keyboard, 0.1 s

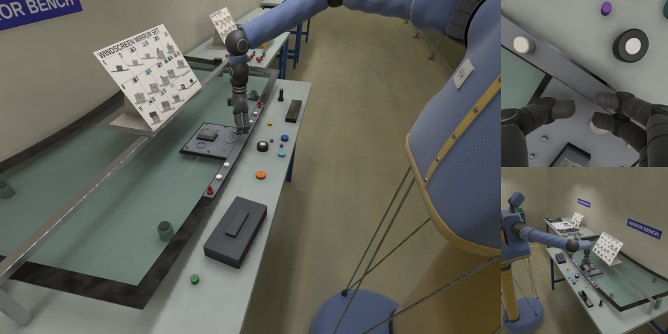R -45 631 1035, -1 100 1, 25 1 -97, 21, tips 0 -23 157, 15 21 159, -15 21 159. Base. Camera 701, 0 63 78, 100 0 0

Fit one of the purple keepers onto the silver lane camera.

> d20 f5 w1 q4 x1
